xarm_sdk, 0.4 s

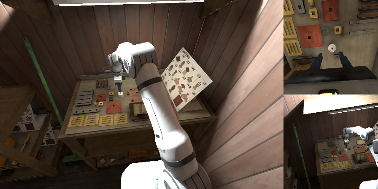R 662 235 118, 1 0 -100, 100 4 1, 56. Head -6 46. Camera 4 142 722, 69 -7 -72, -10 -100 0
arm.set_servo_cartesian([662.2, 234.9, 117.7, 179.7, 0.0, 92.2])
arm.set_gripper_position(431)
head.move(-5.5, 46.4)

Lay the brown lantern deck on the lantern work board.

arm.set_servo_cartesian([637.8, 209.7, 189.0, 179.7, 0.0, 92.2])
head.move(-5.5, 46.3)
